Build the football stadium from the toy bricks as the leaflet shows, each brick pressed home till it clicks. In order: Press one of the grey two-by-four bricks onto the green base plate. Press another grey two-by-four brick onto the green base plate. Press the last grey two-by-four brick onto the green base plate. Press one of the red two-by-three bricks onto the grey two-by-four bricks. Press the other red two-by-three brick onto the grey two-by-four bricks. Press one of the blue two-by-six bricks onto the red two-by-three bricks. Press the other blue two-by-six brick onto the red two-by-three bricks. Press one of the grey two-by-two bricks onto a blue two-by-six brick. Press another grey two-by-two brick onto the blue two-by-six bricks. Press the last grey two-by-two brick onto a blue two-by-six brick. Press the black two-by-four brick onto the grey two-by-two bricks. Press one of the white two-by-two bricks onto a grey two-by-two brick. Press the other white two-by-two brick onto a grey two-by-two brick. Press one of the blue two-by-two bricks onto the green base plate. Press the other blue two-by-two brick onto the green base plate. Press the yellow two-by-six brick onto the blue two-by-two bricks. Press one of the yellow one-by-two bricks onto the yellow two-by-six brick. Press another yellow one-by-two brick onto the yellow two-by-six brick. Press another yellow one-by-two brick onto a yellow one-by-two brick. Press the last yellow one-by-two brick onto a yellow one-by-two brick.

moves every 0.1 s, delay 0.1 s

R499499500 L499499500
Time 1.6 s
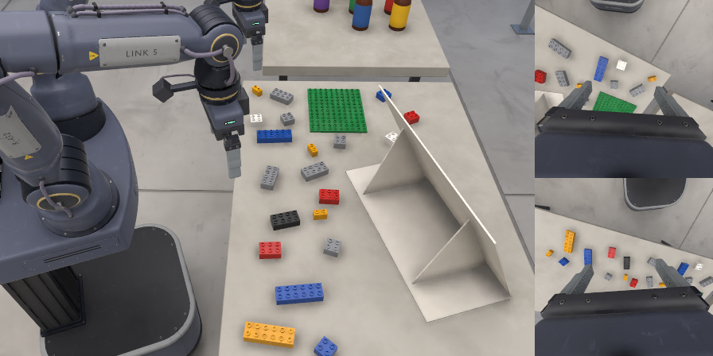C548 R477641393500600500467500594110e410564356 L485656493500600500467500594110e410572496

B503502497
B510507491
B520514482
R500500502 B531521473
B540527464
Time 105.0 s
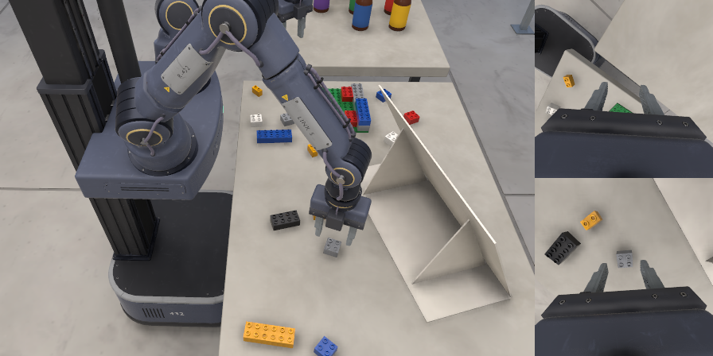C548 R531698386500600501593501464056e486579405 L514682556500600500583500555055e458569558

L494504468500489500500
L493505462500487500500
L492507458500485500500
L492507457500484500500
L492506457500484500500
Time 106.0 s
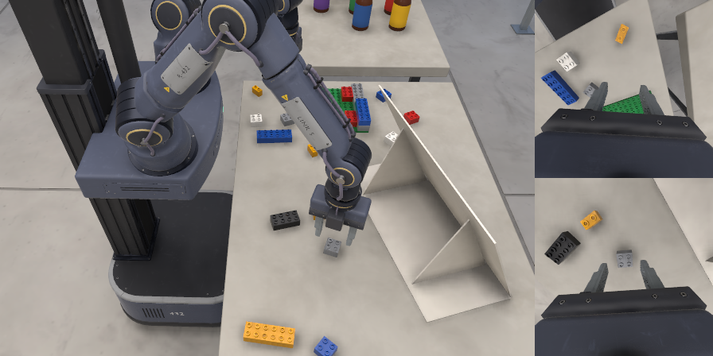C548 R531698386500600501593501464056e485579405 L508689515500600500546500589055e468568546

L492506459500484500500
L492506458499485500500
L492506459499485500500
L492506458499484500500
L493506458500484500500
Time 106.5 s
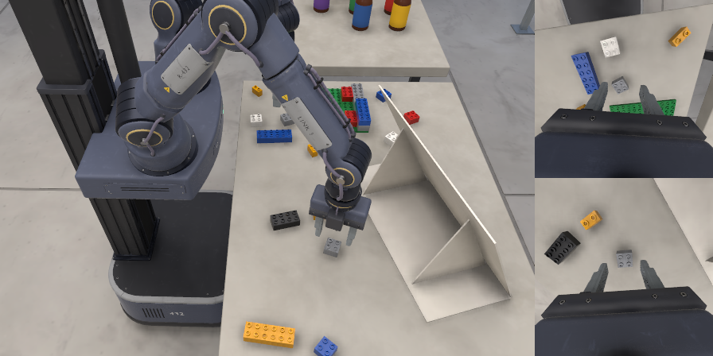C548 R531698386500600501593501464056e485579405 L504692494500600501520499598055e476568530

L493506459500485500500
L493506466499487500500
L495507474499489499500
L497509484
L498511492
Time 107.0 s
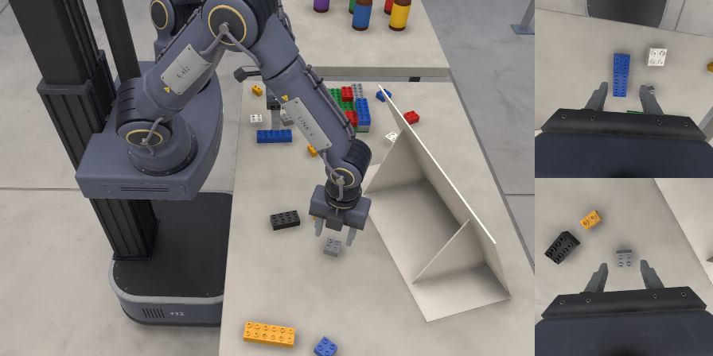C548 R531698386500600501593501464056e485579405 L501696476501600501496499600055e478571513

L499508499
hold
L499499501
hold
hold
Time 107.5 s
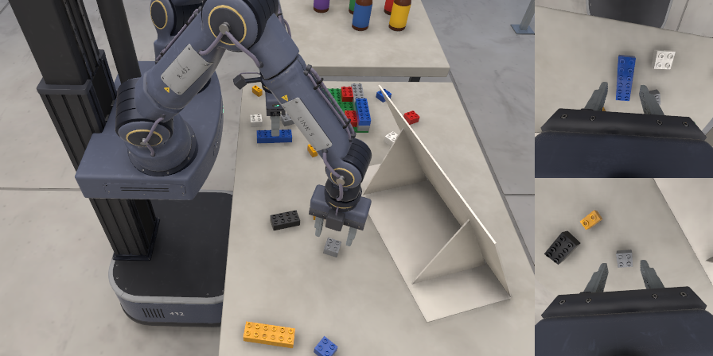C548 R531698386500600501593501464056e485579405 L501698475501600500496500600055e480572509

L499503501
L499507501500500501500
L498511501
L498514500499499500495
L498516500
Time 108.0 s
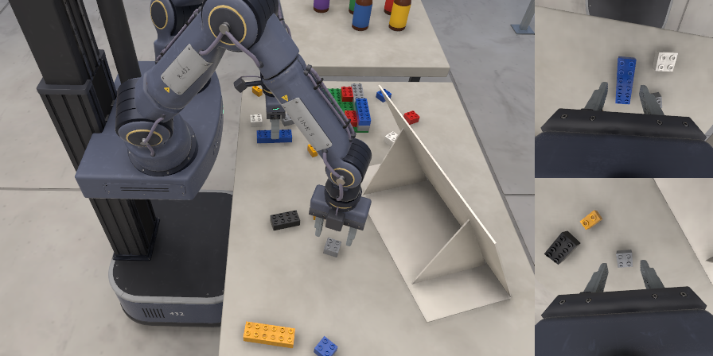C548 R531698386500600501593501464056e485579405 L500702475500600500496500600055e482574508

L499515501500500500492
L500511501
L499506501
L499502500
hold
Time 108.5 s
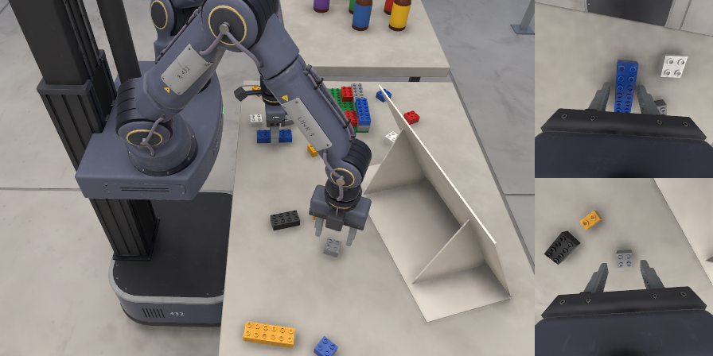C548 R531698386500600501593501464056e485579405 L500708475500600500496500600047e485577503

hold
L499500501500500500460
L499500501500500500460
L499500501500500500460
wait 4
L500499500499500500463
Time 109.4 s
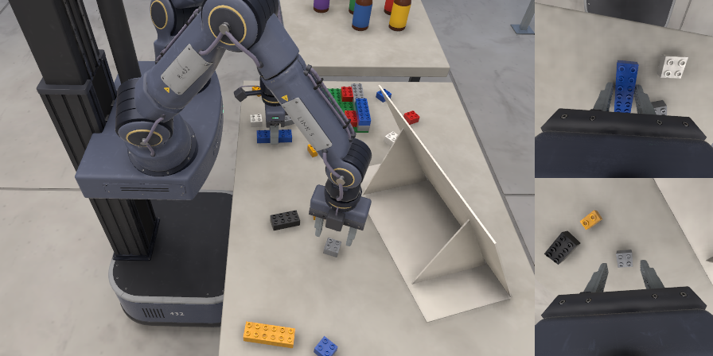C548 R531698386500600501593501464056e485579405 L500708475500600500496500600031e485578502

hold
L499499501500500500500
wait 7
L500500501
hold
hold
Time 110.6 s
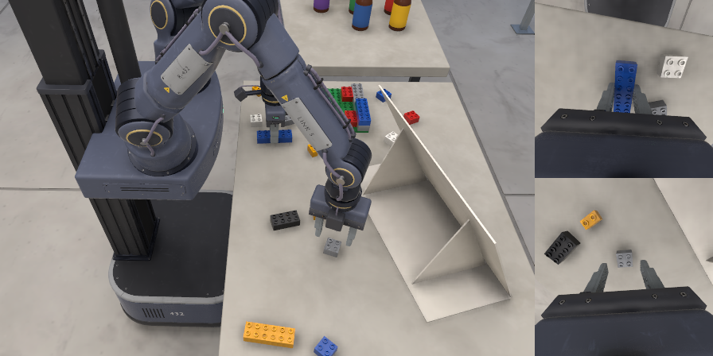C548 R531698386500600501593501464056e485579405 L500708475500600500496500600030e485578503

hold
L499489501500503500500
L500479502500508500500
L505473506500513500500
L510474511500516500500
L517481517500518500500
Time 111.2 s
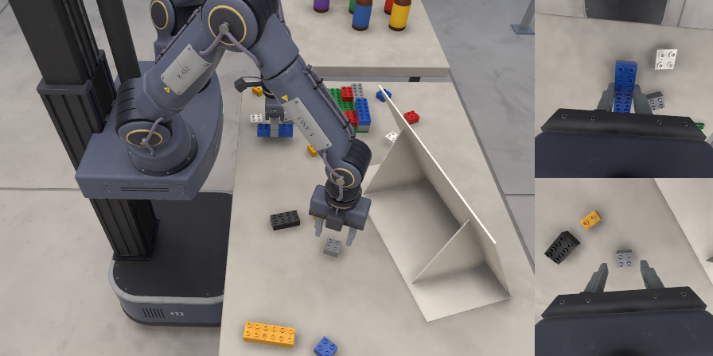C548 R531698386500600501593501464056e485579405 L501701476500600500506500600030e483574509

L521491521500519500500
L524497522500518500500
L524497523500518500500
L525497524500519499500e509508528
L524497524500519499500
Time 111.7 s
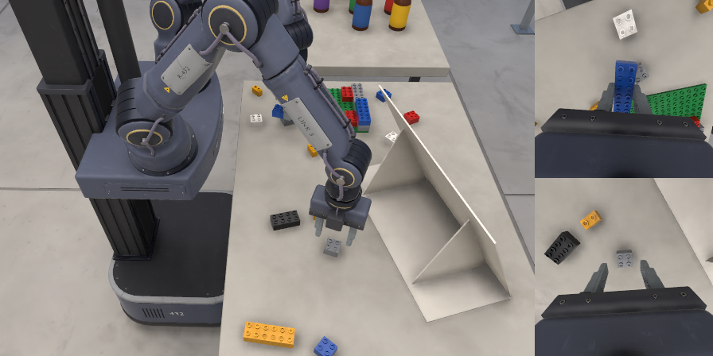C548 R531698386500600501593501464056e485579405 L513696486499600500538500592030e486574524

L524497524500518500500
L524497523500518500500
L524498523500519500500
L524498523500519500500
L523497524500518499500
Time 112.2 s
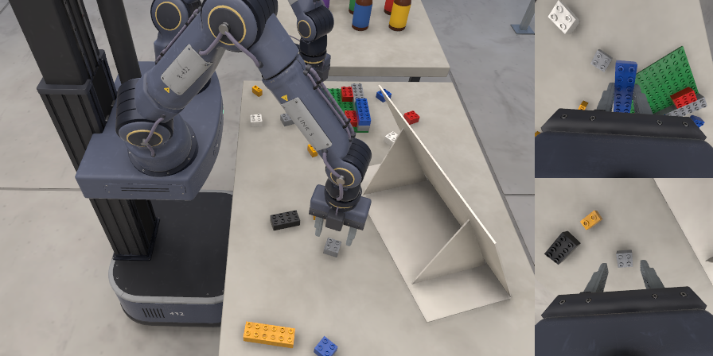C548 R531698386500600501593501464056e485579405 L524695497500600500564500576030e489578537

L524497523500518499500
L524497523500518500500
L524499522500519500500
L523498520500519499500
L523498517500519499500
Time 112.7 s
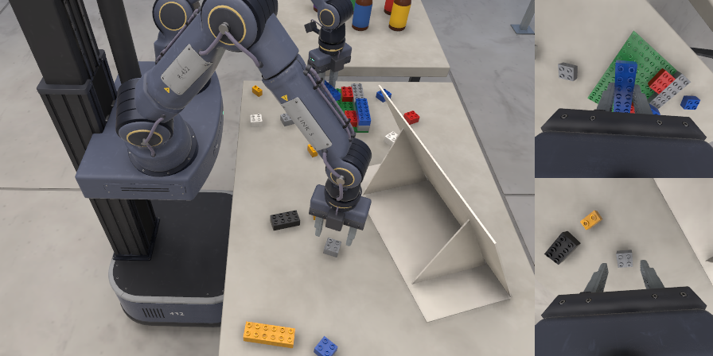C548 R531698386500600501593501464056e485579405 L537694509499600500586501551030e492583546

L527498516500519500500
L531498515500518500500
L534498512500518500500
L533499508500518499500
L527504505500516499500
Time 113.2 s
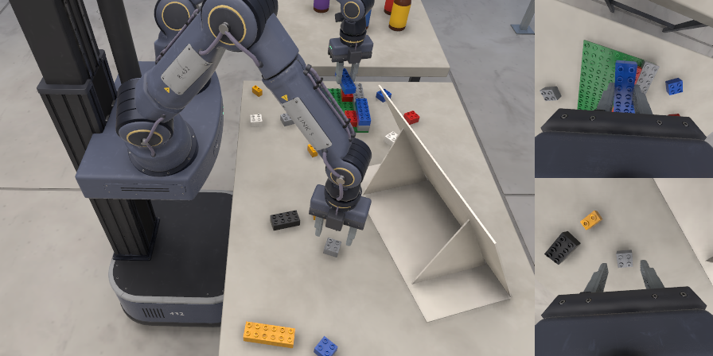C548 R531698386500600501593501464056e485579405 L554693518499600500599501516030e498591551

L520508503500512499500
L511512502500507500500
L504513501
L500509500
L499503500500500499500
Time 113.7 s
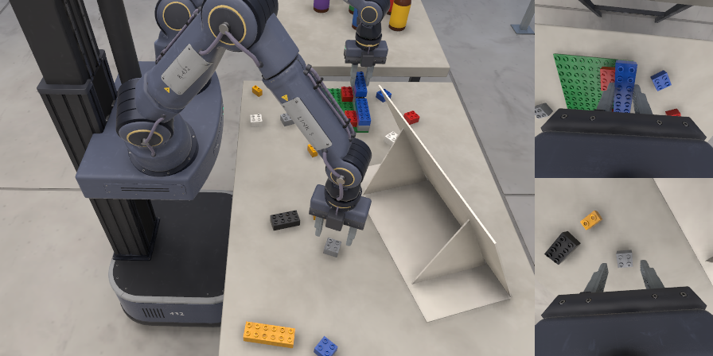C548 R531698386500600501593501464056e485579405 L563698519499600500600501497030e504599551

hold
hold
hold
L499500498
L499500495
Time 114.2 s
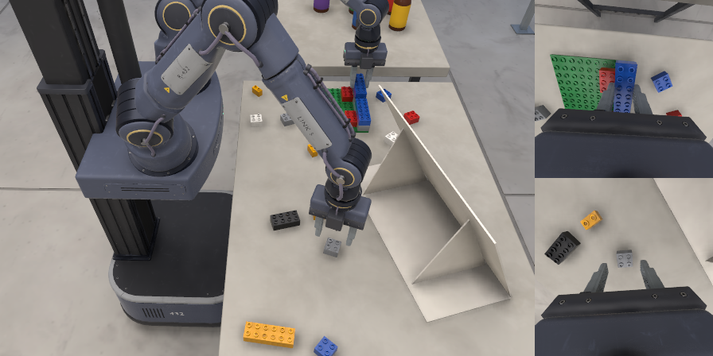C548 R531698386500600501593501464056e485579405 L563699519500600500600500497030e504599551

L499501495501500499500
L499501497
L499502499500500500500
L499502500
L499502500
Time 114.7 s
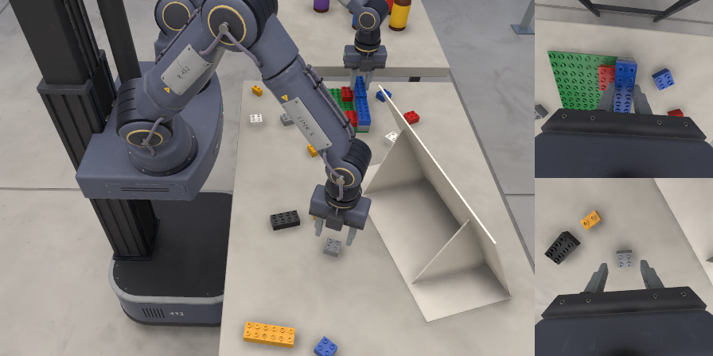C548 R531698386500600501593501464056e485579405 L563700517500600500600500497030e504599549

L499501500
L499501500
L499502500
hold
hold
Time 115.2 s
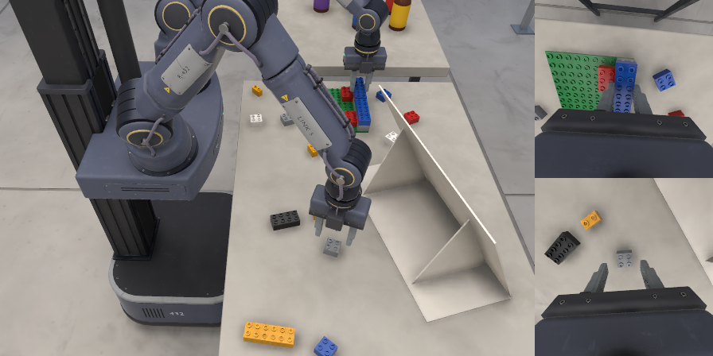C548 R531698386500600501593501464056e485579405 L563701517500600500600500497030e505600549

hold
L499501500
L499502500
L499503500
L499504500
L499505500
L499506500
L499507500
hold
L499509500
L499510500
hold
L499512500
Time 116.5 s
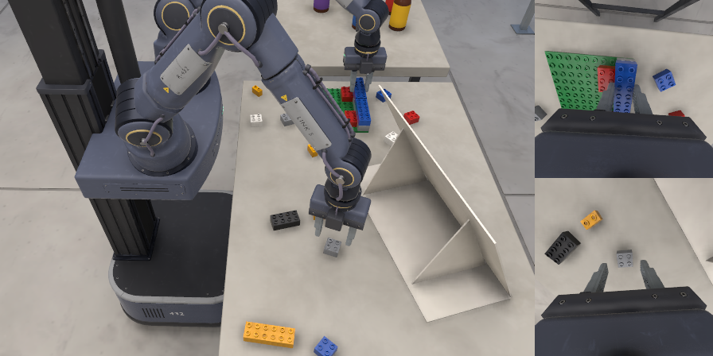C548 R531698386500600501593501464056e485579405 L563701517500600500600500497030e505600549

hold
L499513500
L499514501
L499515501
L499516501
L499517501
L499518501
hold
L499516500
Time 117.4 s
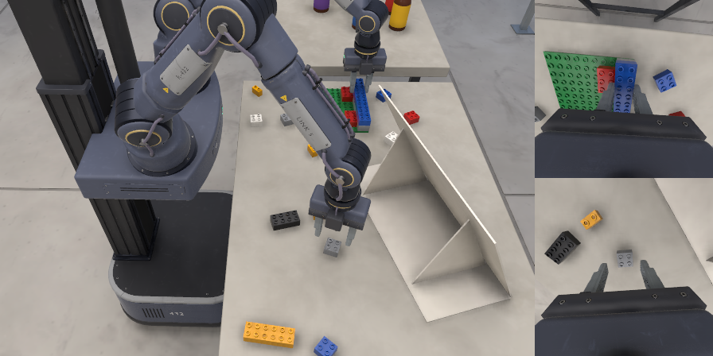C548 R531698386500600501593501464056e486579405 L563702517500600500600500497030e506601549

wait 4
L499512500
L499508500
L499503500
L499500500500500500515
L499499500
hold
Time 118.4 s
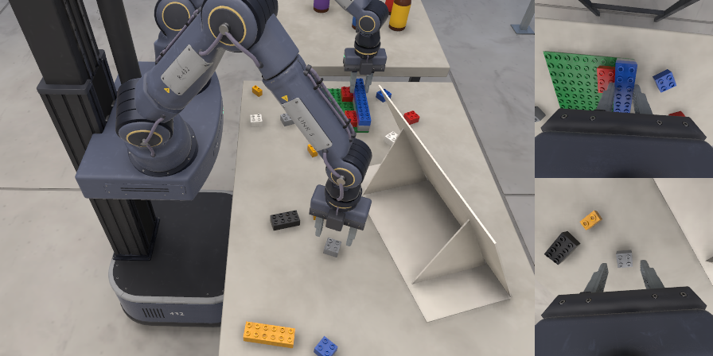C548 R531698386499600501593501464056e485579405 L563702517500600500600500497030e505600549

hold
hold
hold
hold
hold
L499490501
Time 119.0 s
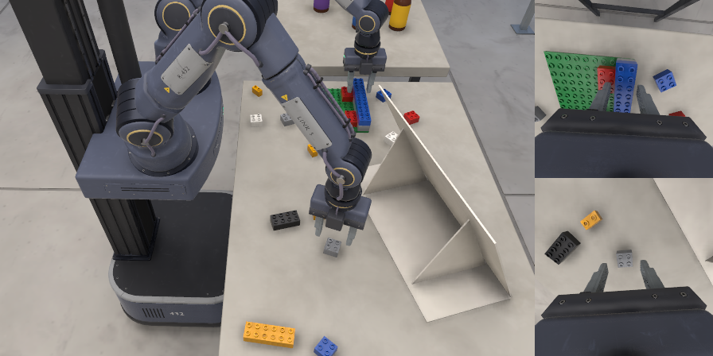C548 R531698386500600501593501464056e485579405 L563702517500600500600500497045e505600549

L498481500
L490475495500498500500
L480477490500496500505
L469485486500494500500
L463494483500493500504
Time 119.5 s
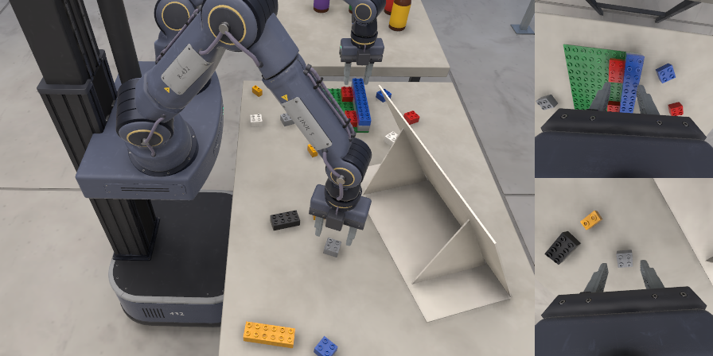C548 R531698386500600501593501464056e485579405 L558692515501600500600499501045e501594549

L461499482500492500500
L461499482499492501505
L461500482499492501500
L460501482500492500500e489488494
L461502482500492500500
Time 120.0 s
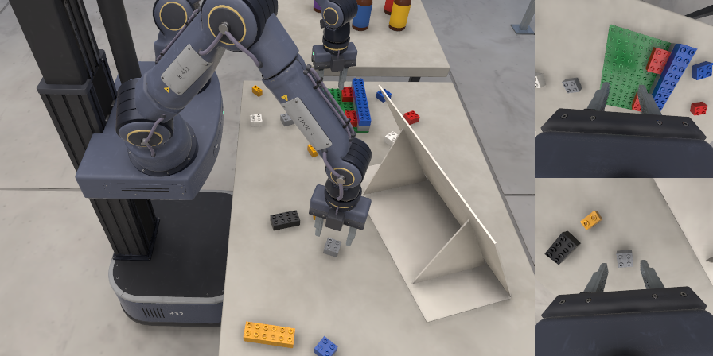C548 R531698386500600501593501464056e485579405 L538692505500600500599500516050e493584546

L461503481500492500504
L462506482500491501500
L463509483500492501500
L466510485499493500500
L471509487499494500500
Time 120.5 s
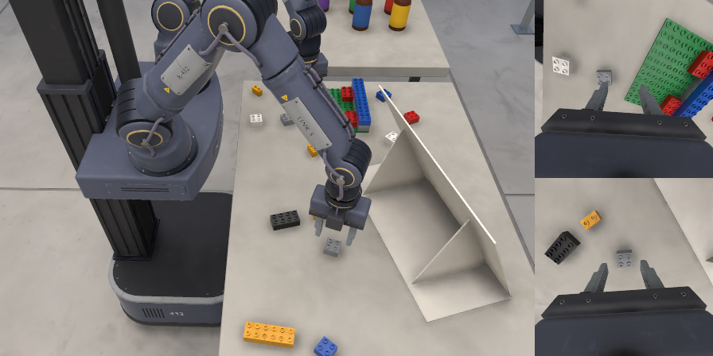C548 R531698386500600501593501464056e485579405 L519695496500600500595500530054e488579540

L477507491500495500500
L484506494500497500505
L491503497
hold
hold
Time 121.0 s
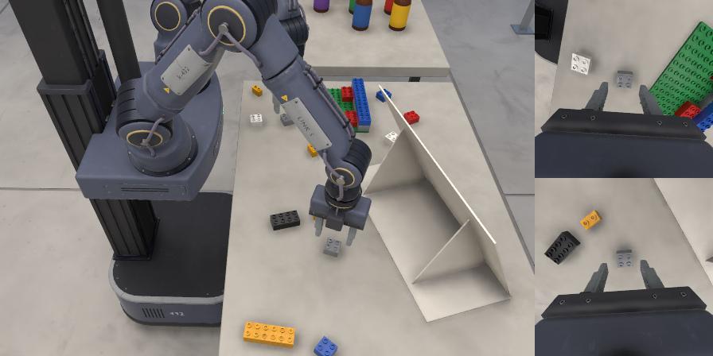C548 R531698386500600501593501464056e485579405 L510698492501600500593500536054e488577535

L500499500500500500505
L499500500500500500497
L499500500
hold
hold
hold
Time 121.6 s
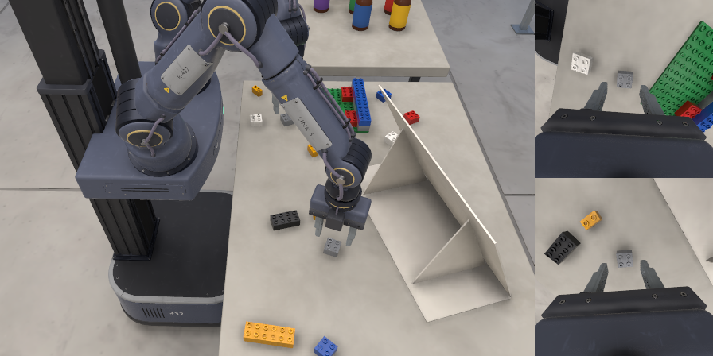C548 R531698386500600501593501464056e485579405 L510698492500600500593500536056e488577535

L499503501
L499507501
L500512501
L500515501500500500494
L500516501
L499515501500499500491
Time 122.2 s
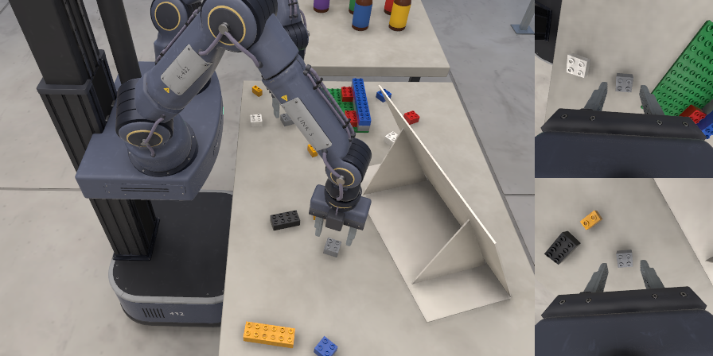C548 R531698386500600501593501464056e485579405 L510703493500600500593500536056e491579533

L499511501
L499507501500500500500
L499503500
hold
hold
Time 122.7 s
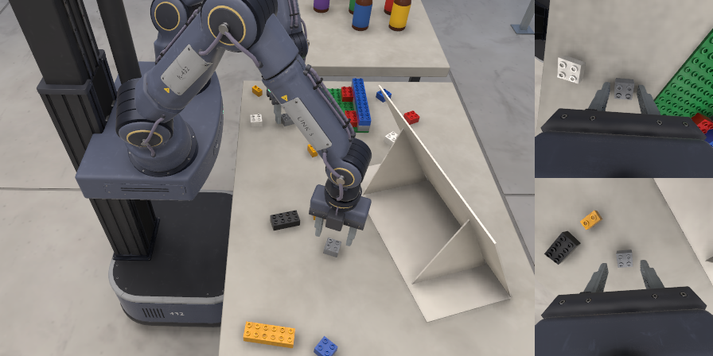C548 R531698386500600501593501464056e485579405 L510708493500600500593500536047e494582530

L499500501500500500460
L499500501500500500460
L499500501500500500460
L499499500500500500460
hold
hold
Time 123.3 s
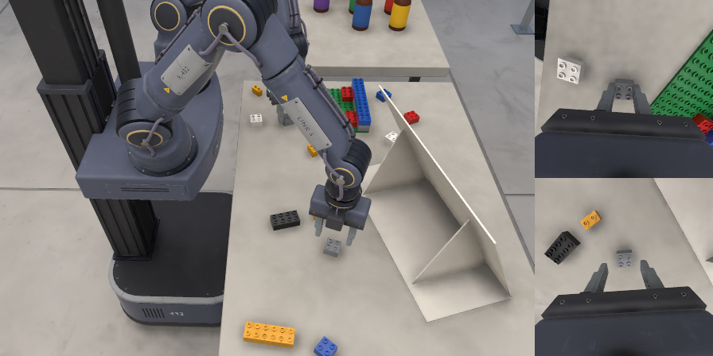C548 R531698386500600501593501464056e485579405 L510708493500600500593500536030e494582530

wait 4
L499490501
L500479501500501500500
L503469503500503500500
L509465506500504500500
L519473513500505500500
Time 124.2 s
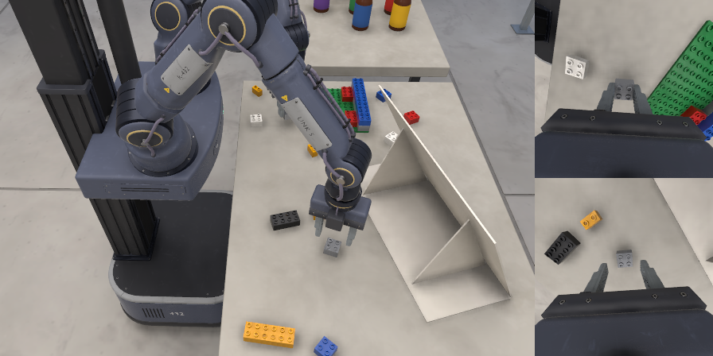C548 R531698386500600501593501464056e485579405 L511701493500600500594500534030e490578534

L529484519500506500500
L535493523500507500500
L537496524500507500500
L536496523500507500500
L537495523500507499500
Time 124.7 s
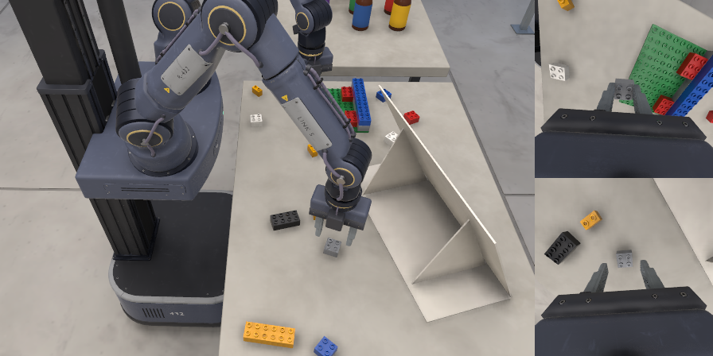C548 R531698386500600501593501464056e485579405 L524692501500600500597500525030e488579545

L536495523500507499500
L535496523500506500500
L536496523500506500500
L536496523500507499500
L536496522500507499500
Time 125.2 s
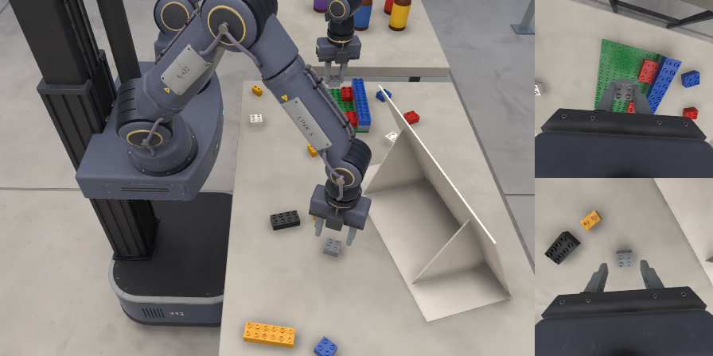C548 R531698386500600501593501464056e485579405 L545690514499600499599501512030e493586550

L535496522500506499500
L531501519501506500500
L524506516501506500500
L514510509
L504511504500502499500
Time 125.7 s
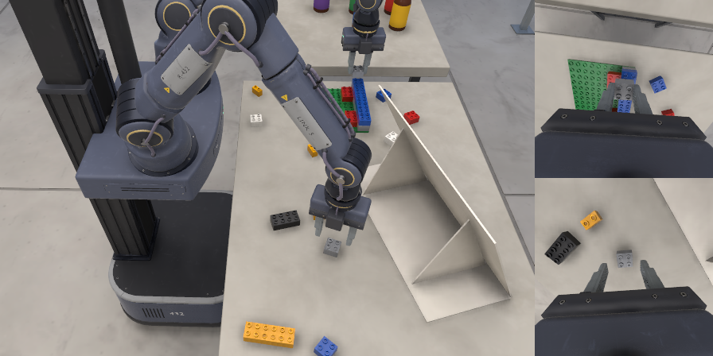C548 R531698386500600501593501464056e485579405 L562690525499600500600501500030e499594553

L500507501
L499503500
hold
hold
hold
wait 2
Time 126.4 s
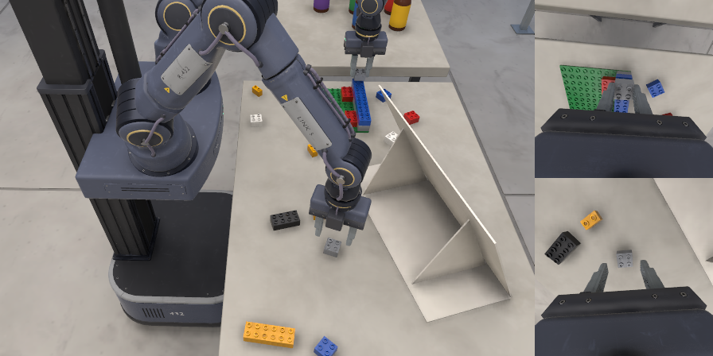C548 R531698386500600501593501464056e485579405 L564694526500600500600500498030e501596553

L499499499
hold
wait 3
L499501500
L498502499
L498503500
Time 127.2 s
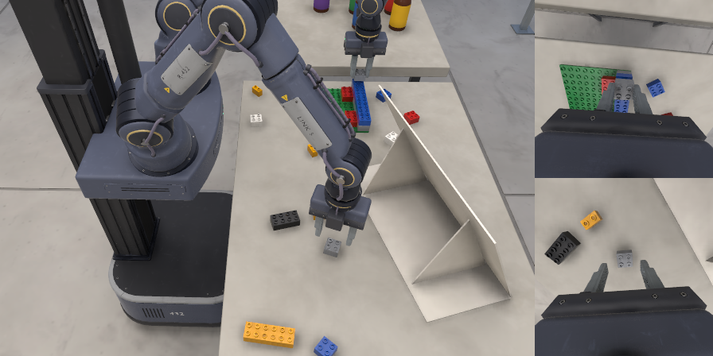C548 R531698386500600501593501464056e485579405 L564694525500600500600500498030e501596553

L499503500
hold
L500501500
L499501500501500499500
L499502500
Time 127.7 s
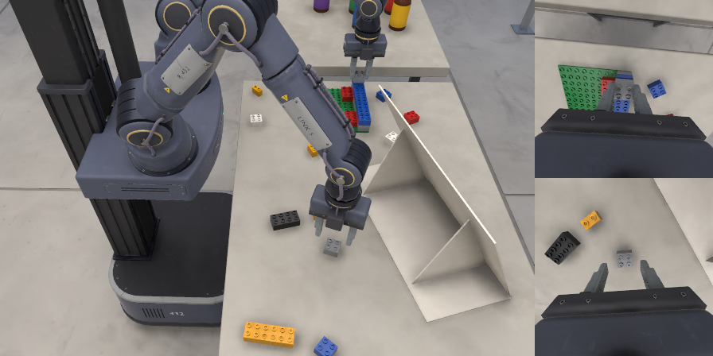C548 R531698386500600501593501464056e485579405 L563696525500600500600500498030e501597553

L499501500
L500502500
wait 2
L499501500
L499502500
hold
L499503500
L499504500
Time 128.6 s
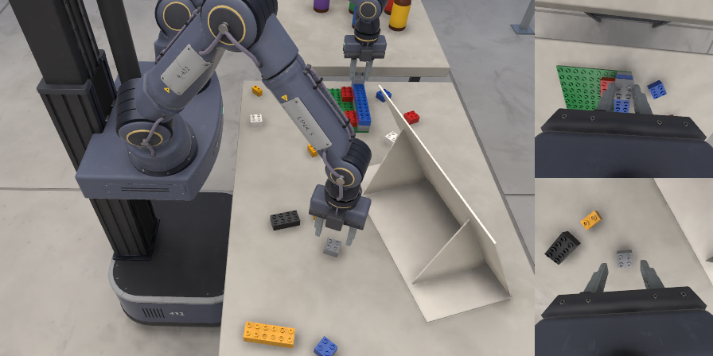C548 R531698386500600501593501464056e485579405 L563696525500600501600500498030e502597552

L499505500
L499506500
hold
L499506500
L499506500
L499507500
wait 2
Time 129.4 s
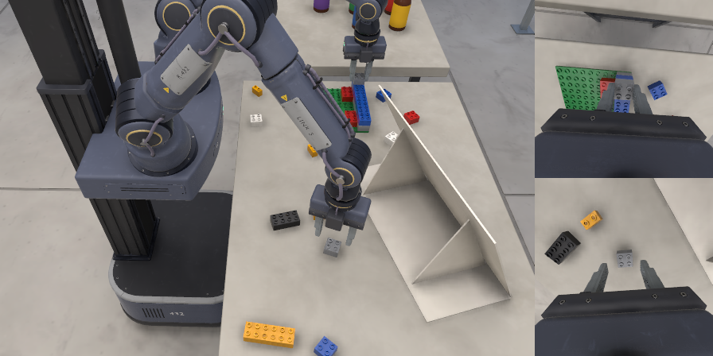C548 R531698386500600501593501464056e485579405 L563697525500600501600500498030e502598552

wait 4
L499508500
L499509500
L499510501
L499511501
L499511501500500500500
hold
hold
hold
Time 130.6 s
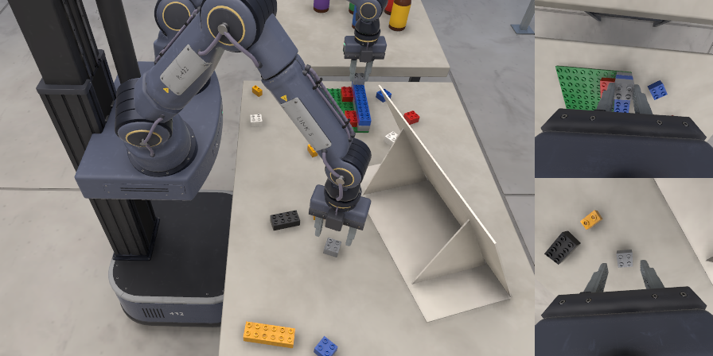C548 R531698386500600501593501464056e485579405 L564697525500600500600500498030e502598553

hold
L499508501
L499506500
L498503500
L498501501500500500515
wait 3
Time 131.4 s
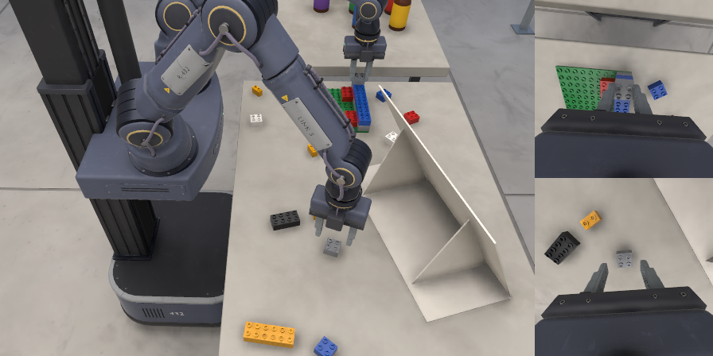C548 R531698386499600501593501464056e485579405 L564697525500600500600500498030e502598553

hold
L499499500
hold
hold
hold
L500489500e498498502
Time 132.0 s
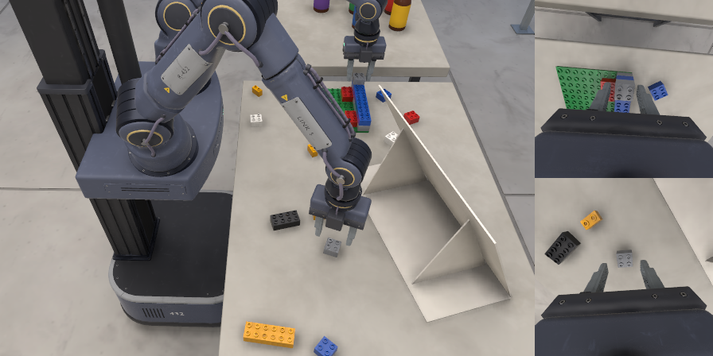C548 R531698386500600501593501464056e485579405 L563697525500600500600500498045e502598553

L499479498500500500504
L495475489
L490479477
L486486466
L484494460
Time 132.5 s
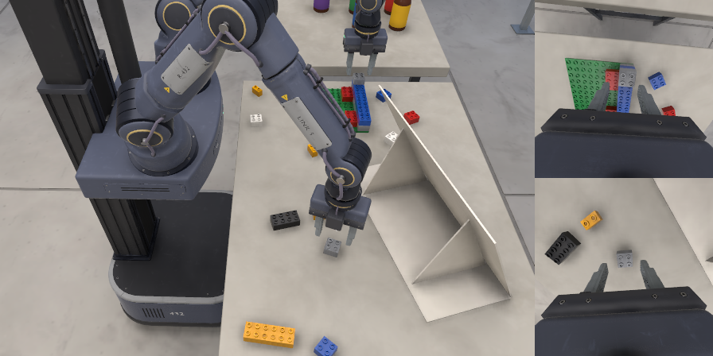C548 R531698386500600501593501464056e485579405 L562690522500600500600500498049e499593552

L482499458
L482500458
L482500459
L483501458500500500503
L484503458500501500500
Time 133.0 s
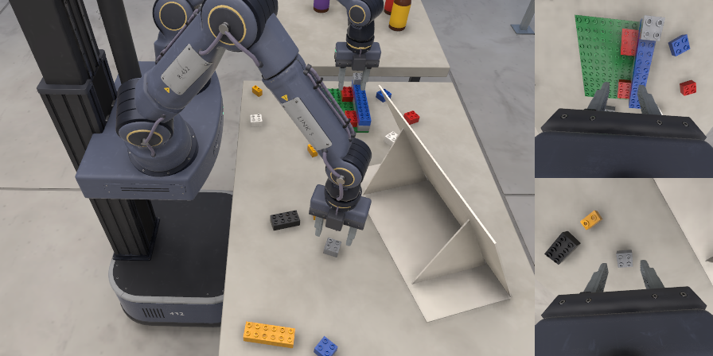C548 R531698386500600501593501464056e485579405 L553687499500600500600500498049e500590542

L485505457500502500505
L487508458500504500500e510508477
L489511459499505500500
L492514464499506500500
L495516472499505500500
